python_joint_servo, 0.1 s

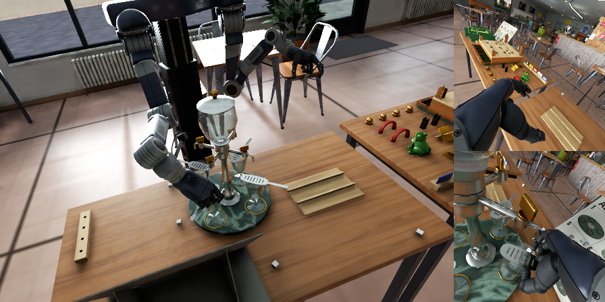R joints 12 49 15 51 23 -87 -48, 614 -264 141, -17 18 -97, 85 52 -5, 25, tips 16 19 107, 16 74 108, 6 43 74, -10 40 66, -21 39 59. L joints -24 3 67 134 29 -80 41, 431 325 313, 67 -46 -58, -57 -82 0, 85, tips 15 4 124, 24 -96 126, 7 -96 125, -10 -40 66, -21 -39 59. Torso joints 593. Base. Camera 1172 -470 765, -70 37 -61, 53 84 -10
right.servo_j([0.211, 0.851, 0.269, 0.888, 0.407, -1.527, -0.846])
right.gripper.move(0.025)
right.move_thumb(0.016, 0.019, 0.107)
right.move_index(0.016, 0.074, 0.108)
right.move_middle(0.006, 0.043, 0.074)
right.move_ring(-0.010, 0.040, 0.066)
right.move_little(-0.021, 0.039, 0.059)
left.servo_j([-0.412, 0.060, 1.162, 2.336, 0.515, -1.399, 0.708])
left.gripper.move(0.085)
left.move_thumb(0.015, 0.004, 0.124)
left.move_index(0.024, -0.096, 0.126)
left.move_middle(0.007, -0.096, 0.125)
left.move_ring(-0.010, -0.040, 0.066)
left.move_little(-0.021, -0.039, 0.059)
torso.move(0.593)
base.move(0.000, 0.000, 0.000)

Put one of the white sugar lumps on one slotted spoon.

right.servo_j([0.215, 0.862, 0.268, 0.883, 0.405, -1.530, -0.842])
right.move_thumb(0.015, 0.018, 0.106)
right.move_index(0.016, 0.075, 0.108)
right.move_ring(-0.010, 0.040, 0.065)
left.gripper.move(0.084)
left.move_thumb(0.015, 0.003, 0.124)
